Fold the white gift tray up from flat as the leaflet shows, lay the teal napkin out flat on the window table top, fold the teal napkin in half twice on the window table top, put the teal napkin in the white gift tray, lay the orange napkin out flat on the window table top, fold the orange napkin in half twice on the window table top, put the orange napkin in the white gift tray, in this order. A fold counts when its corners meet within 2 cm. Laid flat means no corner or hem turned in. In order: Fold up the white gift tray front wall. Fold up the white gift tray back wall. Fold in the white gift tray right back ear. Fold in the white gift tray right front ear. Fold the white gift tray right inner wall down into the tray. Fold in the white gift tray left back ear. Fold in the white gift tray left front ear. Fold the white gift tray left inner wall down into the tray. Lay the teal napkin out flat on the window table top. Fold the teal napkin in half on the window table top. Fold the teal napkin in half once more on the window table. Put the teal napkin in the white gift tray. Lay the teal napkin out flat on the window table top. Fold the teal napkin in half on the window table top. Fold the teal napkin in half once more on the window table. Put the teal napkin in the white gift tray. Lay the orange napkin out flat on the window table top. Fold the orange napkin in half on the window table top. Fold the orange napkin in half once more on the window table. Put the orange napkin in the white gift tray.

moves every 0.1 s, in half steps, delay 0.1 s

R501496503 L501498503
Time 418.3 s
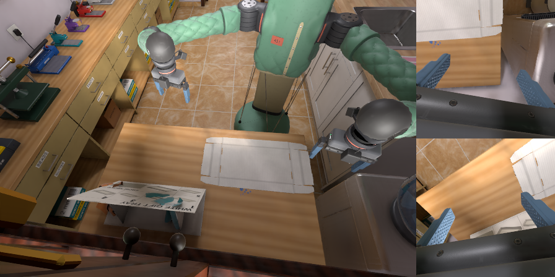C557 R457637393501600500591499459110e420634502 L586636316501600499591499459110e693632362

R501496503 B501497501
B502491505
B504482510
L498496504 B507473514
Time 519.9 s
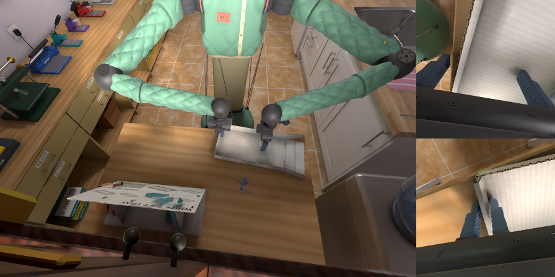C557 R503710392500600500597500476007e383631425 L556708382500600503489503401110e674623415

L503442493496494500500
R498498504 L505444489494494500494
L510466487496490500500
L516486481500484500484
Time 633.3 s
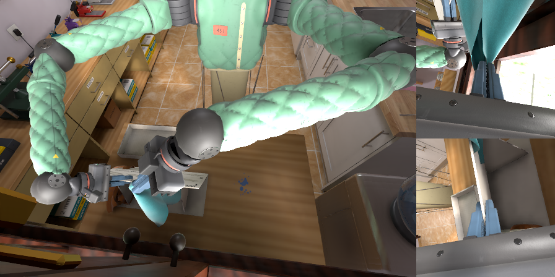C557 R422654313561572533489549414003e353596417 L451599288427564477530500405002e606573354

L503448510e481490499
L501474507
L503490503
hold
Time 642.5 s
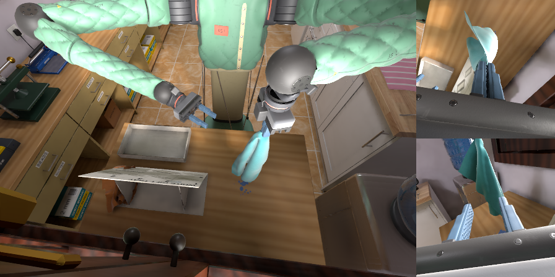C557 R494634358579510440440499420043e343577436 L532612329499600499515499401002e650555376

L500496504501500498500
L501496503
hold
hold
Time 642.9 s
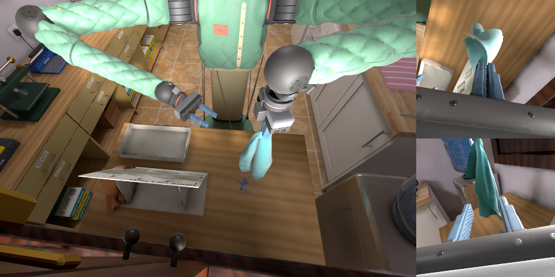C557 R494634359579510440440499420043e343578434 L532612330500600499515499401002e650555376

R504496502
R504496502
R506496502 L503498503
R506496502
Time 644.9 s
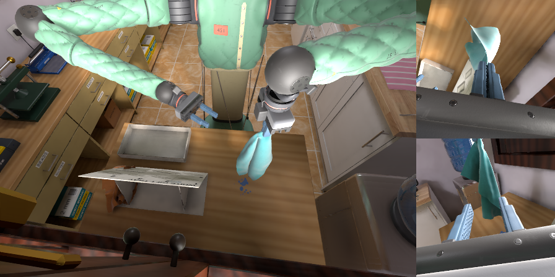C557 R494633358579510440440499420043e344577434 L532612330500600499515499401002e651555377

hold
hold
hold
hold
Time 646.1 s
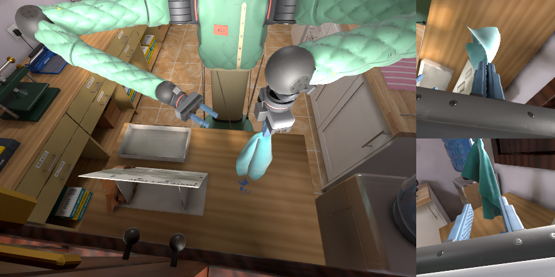C557 R494633358579510440440499420043e344577434 L532612330500600499515499401002e651555377

hold
hold
hold
hold
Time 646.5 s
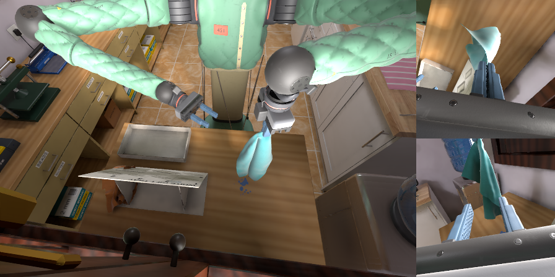C557 R494633358579510440440499420043e344577434 L532612330500600499515499401002e651555377

hold
hold
hold
hold
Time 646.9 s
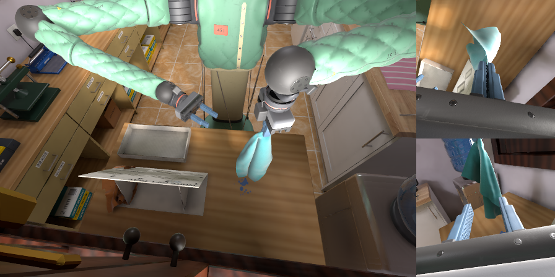C557 R494633358579510440440499420043e344577434 L532612330500600499515499401002e651555377

hold
hold
hold
hold
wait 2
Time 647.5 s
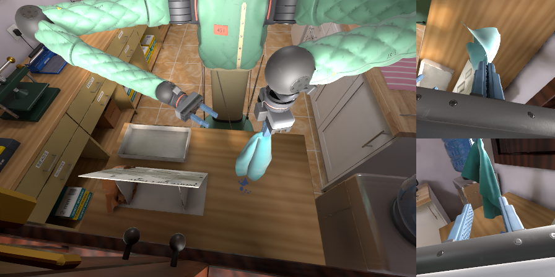C557 R494633358579510440440499420043e344577434 L532612330500600499515499401002e651555377

hold
hold
hold
hold
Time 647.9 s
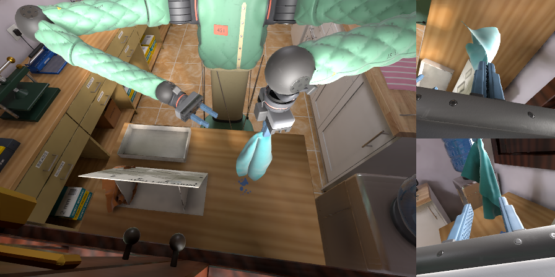C557 R494633358579510440440499420043e344577434 L532612330500600499515499401002e651555377

hold
hold
R523494501500508500500e521500465
R548492498500516500503e546492430
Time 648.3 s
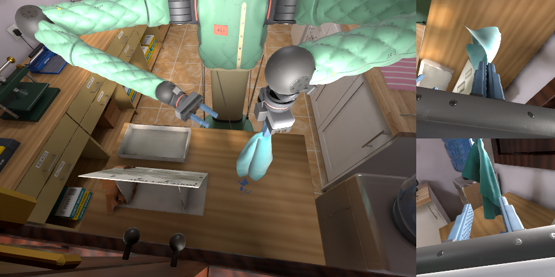C557 R495633358579510439439499421043e344577434 L532612330500600499515499401002e651555377

R578490495502526501500e573498394
R595490493502532501494e590520373
R601492496502534501500e602552366
R597494496502534501492e607574373
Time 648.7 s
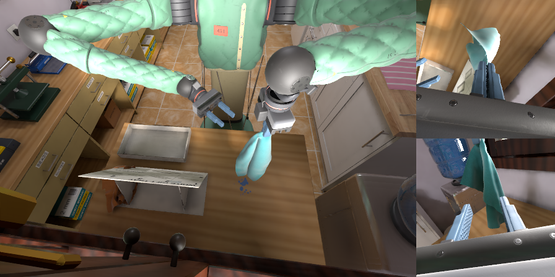C557 R511632357566511425425500434046e357577414 L533612330500600499515499401002e651555377

R583494497502536501500e618560384
R574494500502536501500
R556492499502536501500
R542492498502538501500
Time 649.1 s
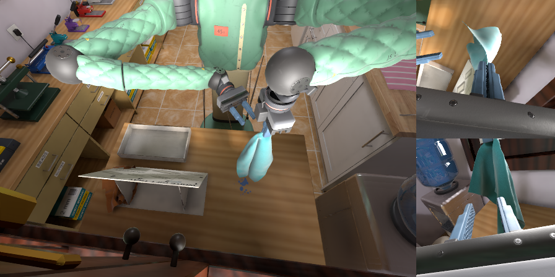C557 R528631356545513412411500455038e382587389 L533613330500600499515499401002e651555377

R531494498502538501500
R529494499500540500500
R527496498500538500500
R526494500502538501500
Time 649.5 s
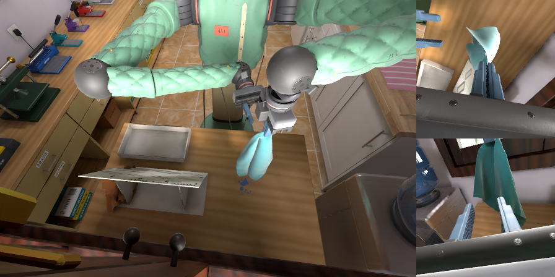C557 R536631355519515403402500481038e406591375 L533612330500600499515499401002e651555377

R523494501502536501500
R525494502502532501500e588514475
R527496507502520501500e585440483
R522498509502510501500e579366495
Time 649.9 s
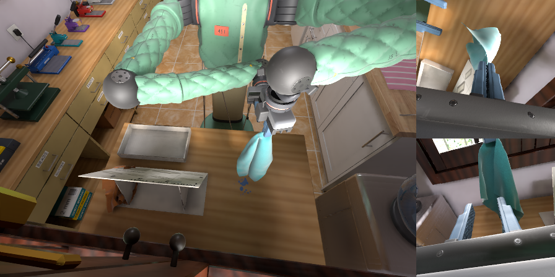C557 R542630354495517402400499505038e428595368 L533613330500600499515499401002e650555377

R507496505500510500500e582328510
R492496499500512500500e569352521
Re534416516
hold
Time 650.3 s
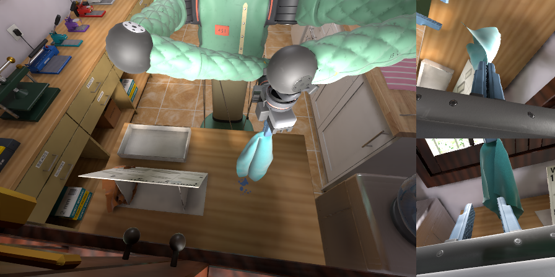C557 R543630354488516402401499512038e446564369 L533612330500600499515499401002e650555377

R494498500
hold
hold
hold
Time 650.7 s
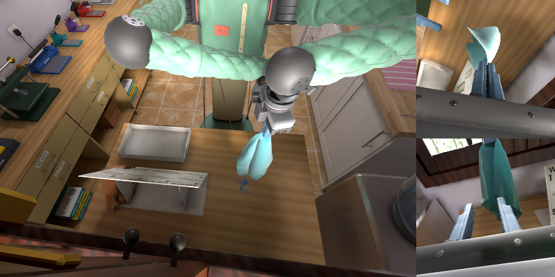C557 R542630354488517402401499512038e447560370 L533613329500600499515499401002e650555376

R499498508
L498496504
hold
hold
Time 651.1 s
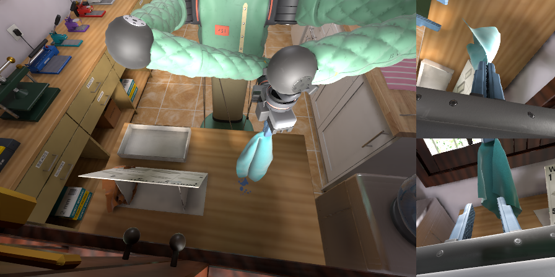C557 R542630355488517402401499512038e447561370 L533612330500600499515499401002e650555377

hold
hold
hold
hold
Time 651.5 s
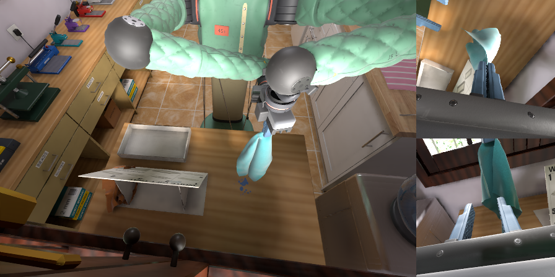C557 R542630354488517402401499512038e447561370 L533613330500600499515499401002e650555376

hold
hold
hold
hold
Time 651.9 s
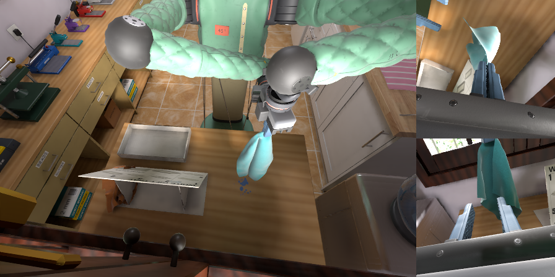C557 R542630355488517402401499512038e447561370 L533612330500600499515499401002e650555376

hold
hold
hold
hold
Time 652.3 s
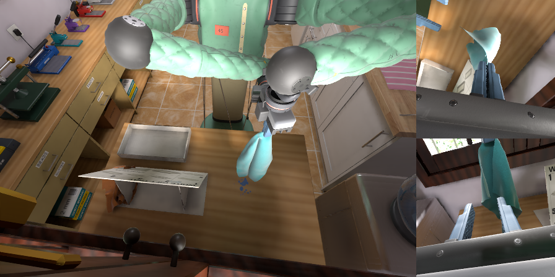C557 R542630355488517402401499512038e447561370 L533612330500600499515499401002e650555376

hold
hold
hold
hold
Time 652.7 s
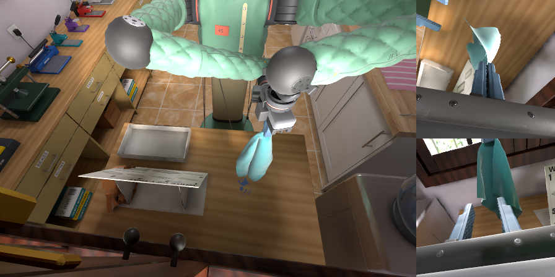C557 R542630355488517402401499512038e447561370 L533612330500600499515499401002e650555376

hold
hold
hold
hold
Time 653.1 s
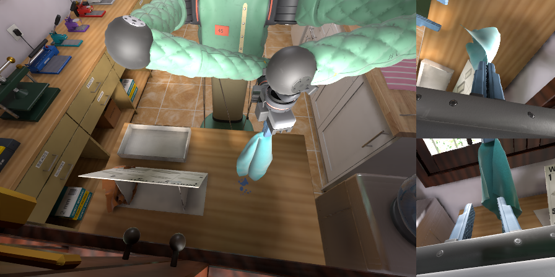C557 R542630355488517402401499512038e447561370 L533612330500600499515499401002e650555376

R493500484500502500503
R491502464500502500497
R491502453
R491500453498500499492
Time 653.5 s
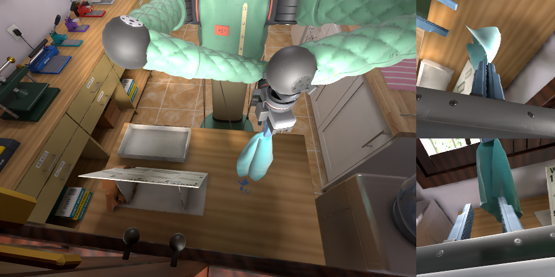C557 R541631349487517402401499513041e445561370 L533612330500600499515499401002e650555376

R491500458
R492500462
R495498476
hold
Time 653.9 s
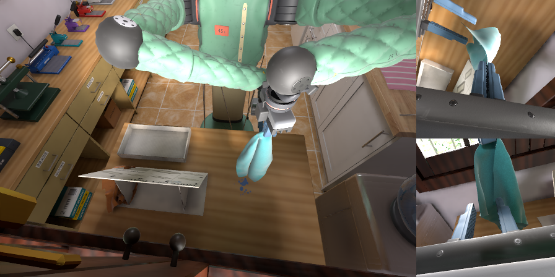C557 R540632340487516402401499513034e441561370 L533612330500600499515499401002e650555376

hold
R498498504500498500467
hold
hold
hold
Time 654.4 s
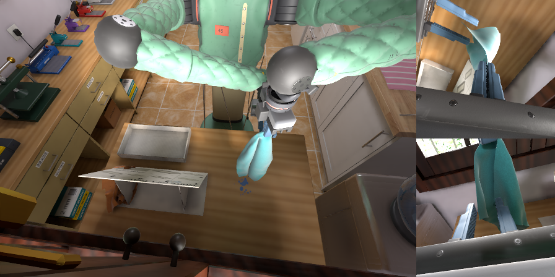C557 R540632339488516402401499512021e440560371 L533612330500600499515499401002e650555376

hold
hold
hold
hold
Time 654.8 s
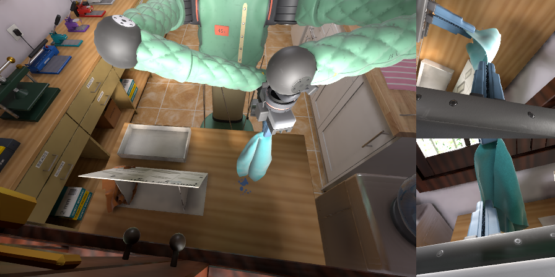C557 R540632339488516402401499512002e440560371 L533612330500600499515499401002e650555376

hold
hold
R495496502
hold
R497498501
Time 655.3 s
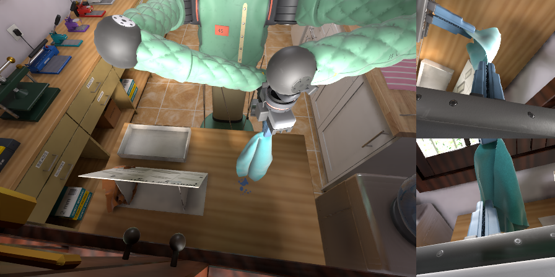C557 R540632339488516402401499512002e440560371 L533612330500600499515499401002e650555376

hold
hold
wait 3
R497496503
hold
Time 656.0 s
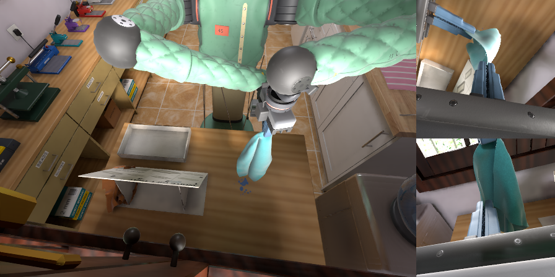C557 R540632339488516402401499512002e440560371 L533612330500600499515499401002e650555376

hold
hold
L498496504500500500526
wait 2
L497498503
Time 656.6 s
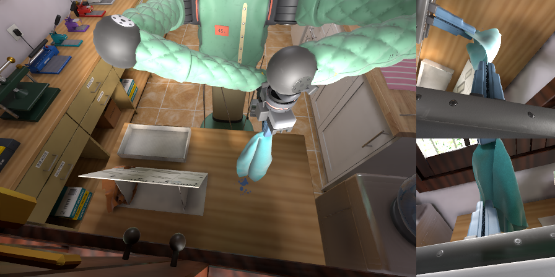C557 R539632339488516402401499512002e440560371 L533612330500600499515499401006e650555377

hold
hold
R497492503 L502496501499500502500
R494480504e492490503 L514494502498500506500
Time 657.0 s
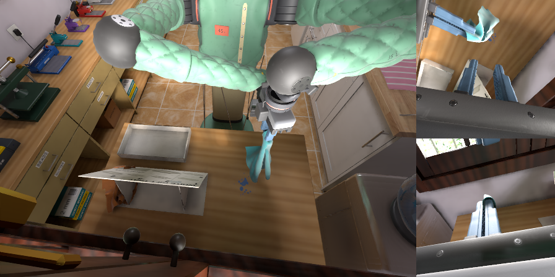C557 R539632339488516402401499512002e440560371 L533613330500600499515499401028e650555376

R490468504 L532492502496500509504
R487462506 L549492501497498514500
R487468506501502498500 L559494498495496517506
R490476503504506495500 L564494498494498519500e570536546
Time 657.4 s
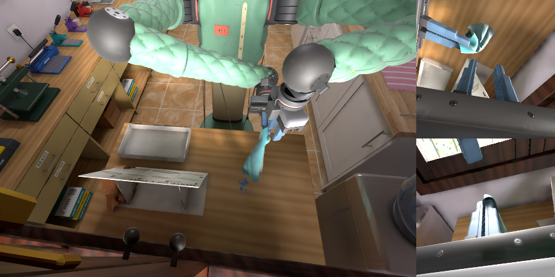C557 R538626339488516402401499512002e437556372 L540612329493600497516498401032e659558381

R490484498508512490500 L565492498494498519503
R486486497514516486500 L564490498494498519500
R487488499515516484500 L550492499496498516500
R491490501 L528496500e526542515
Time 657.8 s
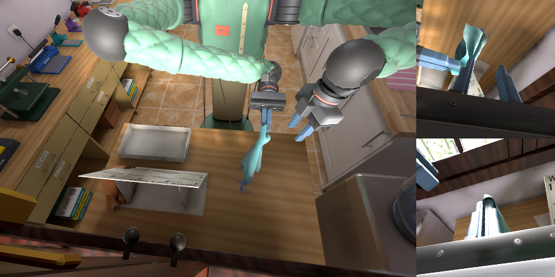C557 R536623339482523405402504520002e433557373 L554611328479598493518497402037e675565393

L506496502499500502500e506546491
Le499550482
Le497548481
R498498504501500498500 Le494550483
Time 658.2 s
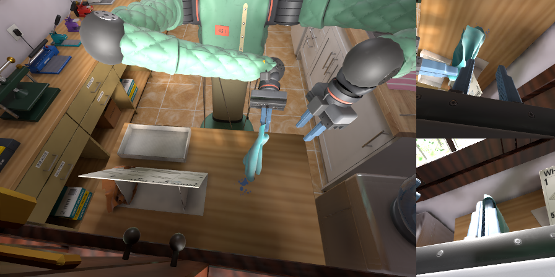C557 R535622339479528406403507524002e432559373 L558610328475597492518496402037e679574394

Le492550482
Le492550482
Le490548481
Le490550483
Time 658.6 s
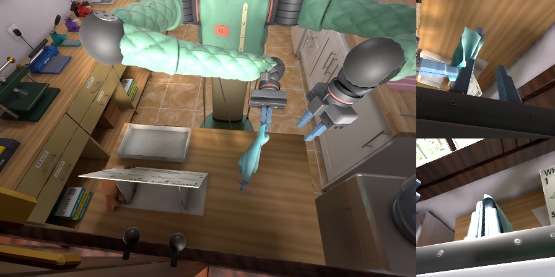C557 R535622339479528406403508524002e431559373 L558610328475597492518496402037e679583392

Le488552482
Le486550481
R499496502 Le485550483
Le485550483
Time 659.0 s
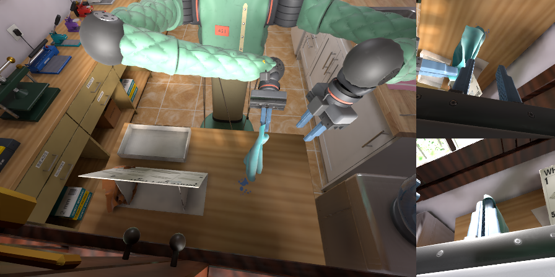C557 R535622339479528406403508524002e431559373 L558610328475597492518497402037e677593389

Re499516497 Le483556482
Re505496498 Le481550484
Le479552483
Le480556485
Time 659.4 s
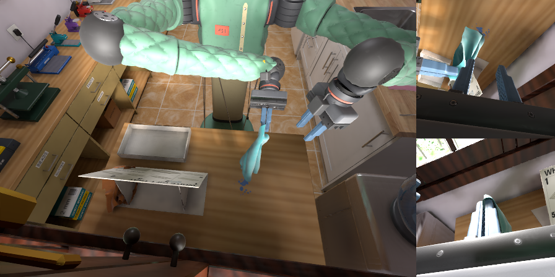C557 R535622338479528406403508524002e432559373 L558610328475597492518496402037e675602387

Le476556484
Le476552484
Le476558486
Le472556484
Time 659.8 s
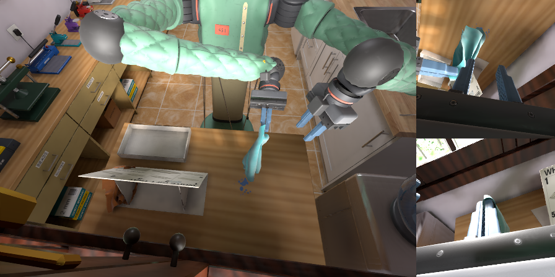C557 R535622339479528406403508524002e432559373 L558610328475596492518497402037e671613384

Le471554486
Le467560485
R497494503501502498500 L501496503499498502505e468558489
R493492501507510492500e504494502 L520500504497498507500e491560511
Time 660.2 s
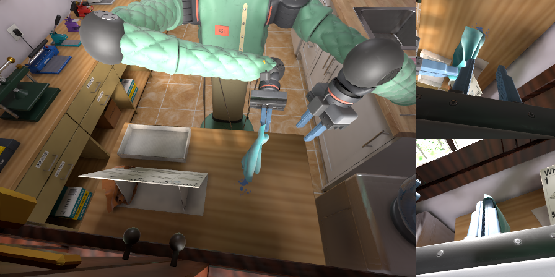C557 R535622338479528406403508524002e432558373 L558610328475596492518496402037e666624381

R490486498512516486500e504476506 L542500504496498516500
R493484501516518483500e503468510 L544512514494498521497
R494484504518520482500e500470511 L530522521493496523500
R488482502519522480500e499468513 L521526522493496523500
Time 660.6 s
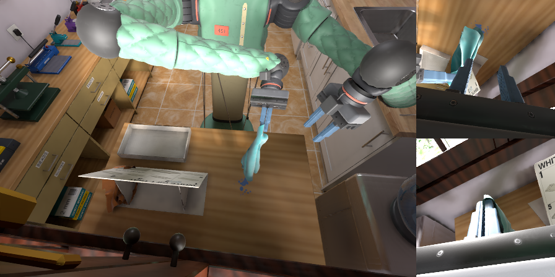C557 R534621338474537411407514533002e432553374 L565612329465593489520496402042e671633389

R486484498516520481500e495472513 L518526520493498523500
R486484498516520481500e491490507 L520528521493498523500
R487484501518520482500e490492504 L524528521495496524500
R488484502518520482500e493482508 L526526521494496526500
